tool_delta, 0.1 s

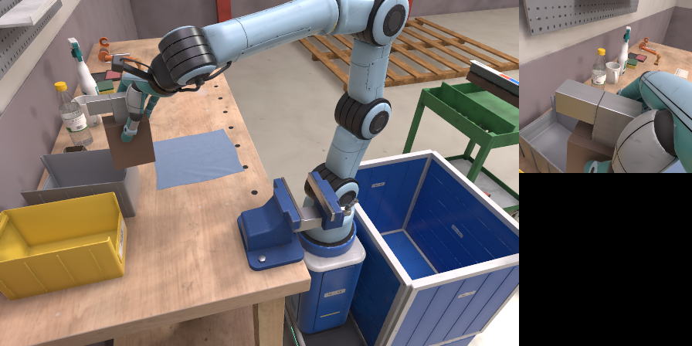R -301 376 633, -48 87 -11, -44 -13 89, 45, tips 18 23 148, 25 86 149, 5 86 149, -15 85 145, -33 85 130. Camera 639, -1 63 78, 100 2 0

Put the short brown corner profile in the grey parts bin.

R539538528490499518484t500525494i500488497m500495499r500498499l501498500
